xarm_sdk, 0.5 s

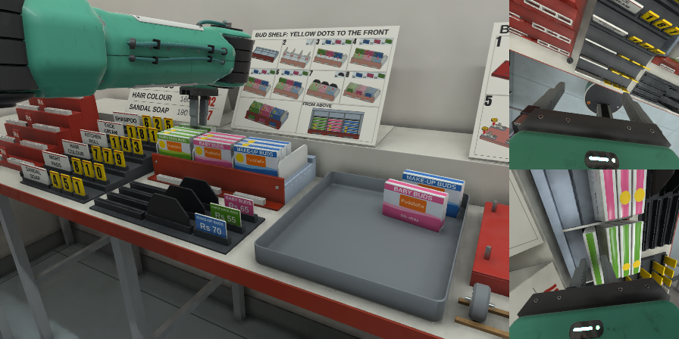R 734 -127 957, -19 5 -98, -95 22 20, 27. L 557 250 1101, 0 0 -100, 0 -100 0, 110. Base. Camera -194 -627 1226, 87 32 -38, 33 -94 -5
right.set_servo_cartesian([733.8, -127.1, 957.0, 168.4, 0.5, -103.0])
right.set_gripper_position(207)
left.set_servo_cartesian([557.3, 249.7, 1101.5, 180.0, 0.1, 0.0])
left.set_gripper_position(850)
base.move(0.0, 0.0, 0.0)

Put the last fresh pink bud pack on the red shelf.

right.set_servo_cartesian([720.8, -190.2, 969.8, 168.4, 0.6, -103.0])
left.set_servo_cartesian([557.2, 249.4, 1101.6, 180.0, 0.1, 0.0])
base.move(0.0, 0.1, 0.0)
